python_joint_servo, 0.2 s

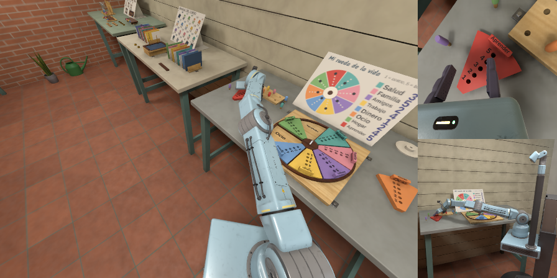R joints -19 78 -60 31 64 47 144, 917 111 910, 73 11 -67, 14 -99 -1, 58. Torso joints 464. Base. Camera 17 197 1448, 64 11 -76, 16 -99 0
arm.servo_j([-0.333, 1.359, -1.042, 0.541, 1.112, 0.818, 2.509])
arm.gripper.move(0.058)
torso.move(0.464)
base.move(0.000, 0.000, 0.000)

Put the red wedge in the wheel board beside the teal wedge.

arm.servo_j([-0.334, 1.359, -1.040, 0.545, 1.114, 0.815, 2.505])
